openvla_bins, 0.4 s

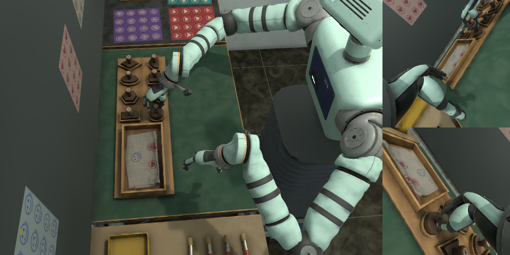R -126 -71 1248, -3 54 84, -94 27 -20, 15, tips 12 24 105, 17 51 105, 4 52 105. L 37 122 1056, -3 53 84, 98 16 -6, 81, tips 13 10 103, 18 -89 104, 3 -90 106. Base. Camera 1095, 3 -53 -85

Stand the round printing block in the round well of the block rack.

128 131 132 128 128 128 0 128 128 128 128 128 128 128 128 128 128 128 128 128 128 128 255 128 128 128 128 128 128 128 128 128 128 128 128
